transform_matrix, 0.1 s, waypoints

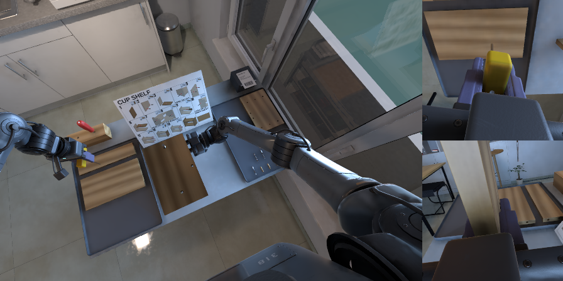R 462 39 207, -1 100 1, 100 1 2, 20. L 546 351 284, -2 -1 -100, -23 -97 1, 26. Base. Camera 209 -21 962, 30 -13 -94, -40 -92 0
right matrix: -0.021 1.000 -0.005 0.462 -0.012 0.005 1.000 0.039 1.000 0.021 0.012 0.207; gripper: 0.020
left matrix: 0.973 -0.230 -0.023 0.546 -0.230 -0.973 -0.006 0.351 -0.021 0.011 -1.000 0.284; gripper: 0.026
base: 0.000 0.000 0.000

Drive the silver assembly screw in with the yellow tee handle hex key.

right matrix: -0.025 1.000 0.000 0.463 -0.011 0.000 1.000 0.039 1.000 0.025 0.011 0.207; gripper: 0.000
left matrix: 0.952 -0.305 -0.029 0.543 -0.305 -0.952 -0.011 0.342 -0.025 0.019 -1.000 0.300; gripper: 0.000
